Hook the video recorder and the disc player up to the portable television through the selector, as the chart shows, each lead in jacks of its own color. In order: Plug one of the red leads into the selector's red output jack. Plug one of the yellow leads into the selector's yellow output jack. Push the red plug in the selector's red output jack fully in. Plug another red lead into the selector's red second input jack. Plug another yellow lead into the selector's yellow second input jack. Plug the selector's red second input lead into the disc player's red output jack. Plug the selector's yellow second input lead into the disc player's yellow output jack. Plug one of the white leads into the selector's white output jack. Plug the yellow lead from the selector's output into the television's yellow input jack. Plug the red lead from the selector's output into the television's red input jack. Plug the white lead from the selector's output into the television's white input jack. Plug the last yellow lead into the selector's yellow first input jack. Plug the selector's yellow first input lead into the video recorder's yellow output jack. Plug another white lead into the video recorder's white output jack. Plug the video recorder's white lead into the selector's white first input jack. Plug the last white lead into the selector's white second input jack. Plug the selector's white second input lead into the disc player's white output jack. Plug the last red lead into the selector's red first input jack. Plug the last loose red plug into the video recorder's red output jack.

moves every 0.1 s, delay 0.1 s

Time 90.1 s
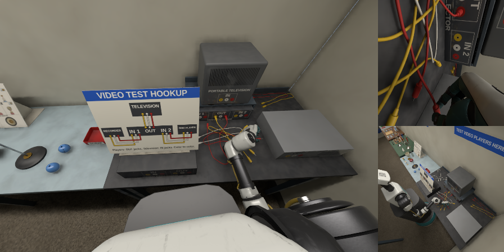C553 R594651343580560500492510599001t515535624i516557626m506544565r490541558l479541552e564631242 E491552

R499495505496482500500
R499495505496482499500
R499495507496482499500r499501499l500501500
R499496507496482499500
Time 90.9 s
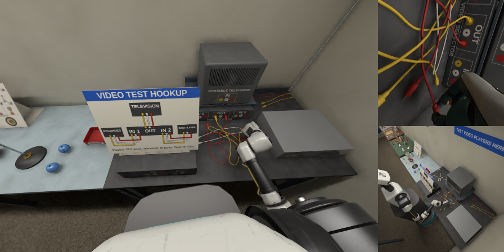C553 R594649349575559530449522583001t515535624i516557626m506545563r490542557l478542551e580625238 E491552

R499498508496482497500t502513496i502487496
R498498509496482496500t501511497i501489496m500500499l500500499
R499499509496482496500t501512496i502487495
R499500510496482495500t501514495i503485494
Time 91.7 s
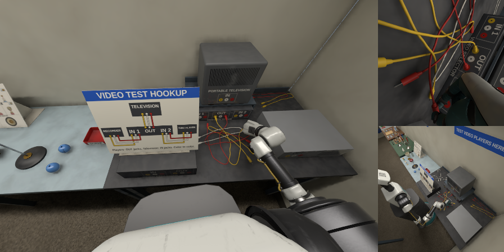C553 R593649358560555558420537548000t516536624i516557626m506545563r490543556l478542551e596615242 E491552

R500502511496482494500t500508497i501491497
R500501513497482494500t500509497i502489496
R500503514497483494500t500508498i502490497
R500503516497483494500t500509497i502490497
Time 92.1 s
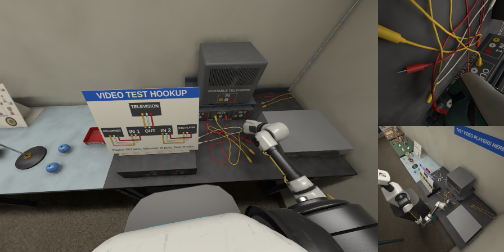C553 R593651363549553569415545526000t516536624i516557626m506545562r490543556l478542551e599612246 E491552

R499505517497483494500t500508497i501491497
R500505521498485495500t500510497i501489496
R500506523500487496500t500508498i501490497
R500505521501490497500
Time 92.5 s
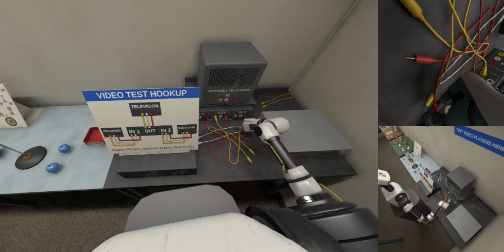C553 R593653372536552578415553504000t516536624i516557626m506545562r490543556l478542551e595613257 E491552

R500504515500493497500
R500501508t500508497l501500501
Rm500500501
hold
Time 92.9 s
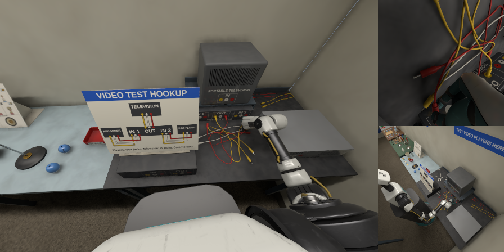C553 R593655376532551580416555499000t516536624i516557626m506545562r490543556l478542551e593614261 E491552

hold
hold
hold
hold
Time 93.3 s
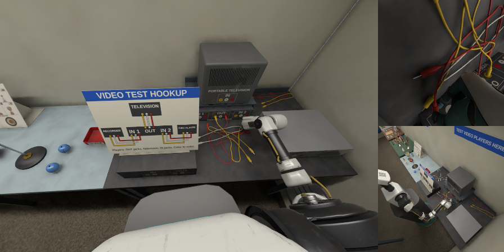C553 R593655376532551580416555499000t516536624i516557626m507545563r490543556l478542551e593614261 E491552

hold
hold
hold
hold
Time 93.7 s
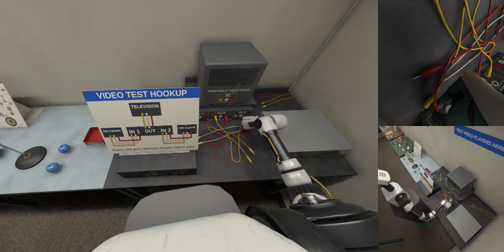C553 R593655376532551580416555499000t516536624i516557626m507545563r490543556l478542551e593614261 E491552

hold
hold
hold
hold
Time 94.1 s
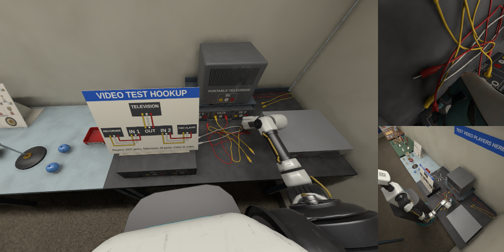C553 R593655376532551580416555499000t516536624i516557626m507545563r490543556l478542551e593614261 E491552

hold
Rt499508498
hold
hold
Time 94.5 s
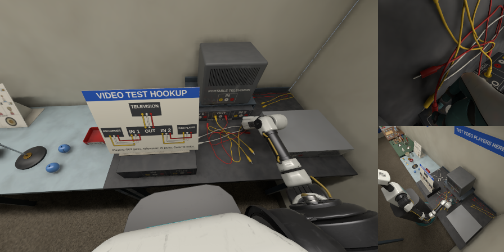C553 R593655376532551580416555499000t515536624i516557626m507545563r490543556l478542551e593614261 E491552

hold
hold
hold
hold
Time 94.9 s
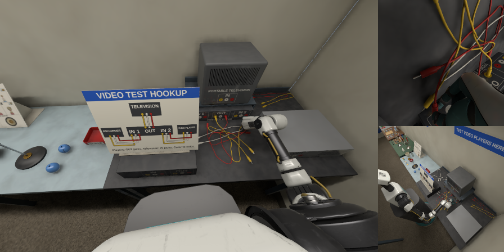C553 R593655376532551580416555499000t515537624i516557626m507545563r490543556l478542551e593614261 E491552

hold
hold
hold
hold
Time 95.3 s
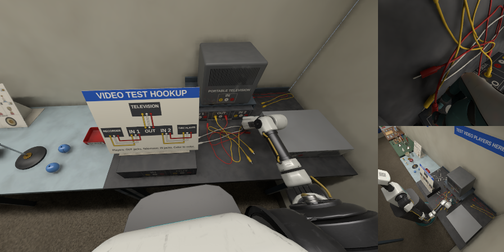C553 R593655376532551580416555499000t515537624i516557626m507545563r490543556l478542551e593614261 E491552

hold
hold
hold
hold
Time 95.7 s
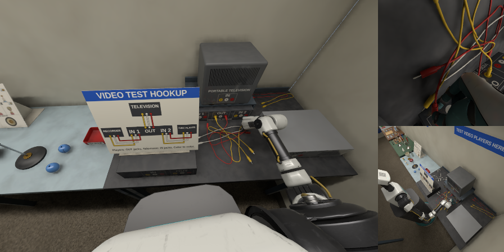C553 R593655376532551580416555499000t515537624i516557626m507545563r490543556l478542551e593614261 E491552

hold
hold
hold
hold
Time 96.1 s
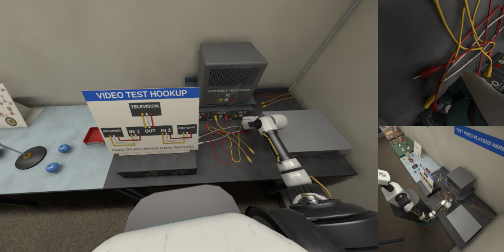C553 R593655376532551580416555499000t515537624i516557626m507545563r490543556l478542551e593614261 E491552

hold
hold
hold
hold
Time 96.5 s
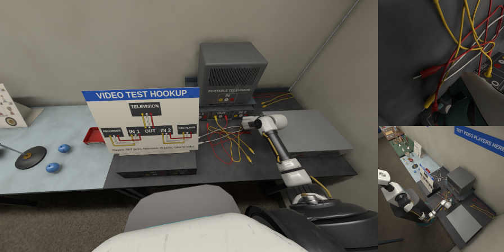C553 R593655376532551580416555499000t515537624i516557626m507545563r490543556l478542551e593614261 E491552

hold
hold
hold
Rt501505499i501493498
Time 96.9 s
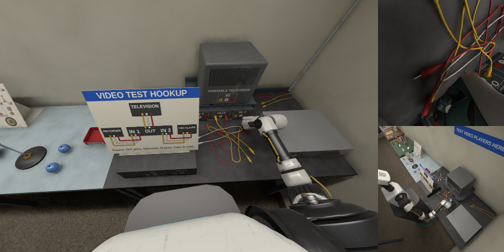C553 R593655376532551580416555499000t515540623i517552625m507545563r490543556l478542551e593614261 E491552

Rt501506498i501492497
Rt500501501i500499500m500499511r500497510l501497508
Rt500502501
Rt500503501
